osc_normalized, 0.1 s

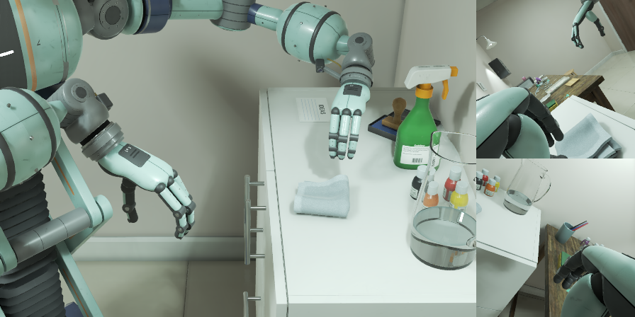R 453 39 139, 8 4 -100, 90 42 9, 76, tips 15 2 124, 21 92 126, 4 92 125, -12 93 121. L 467 472 85, 19 -34 -92, -47 79 -39, 19, tips 15 -30 124, 21 -63 125, 4 -64 125, -12 -63 122. Camera 1137 -483 765, -60 61 -52, 71 70 0

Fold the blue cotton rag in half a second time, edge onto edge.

[0.000, 0.000, 0.000, 0.000, 0.000, 0.000, -0.58, 0.000, 0.000, 0.000, 0.000, 0.000, 0.000, 0.000, 0.000, 0.000, 0.000, 0.000, 0.000, 0.006, 0.001, -0.038, -0.083, -0.039, 0.028, 0.60, 0.000, 0.000, 0.000, 0.000, 0.000, 0.000, 0.000, 0.000, 0.000, 0.000, 0.000, 0.000]
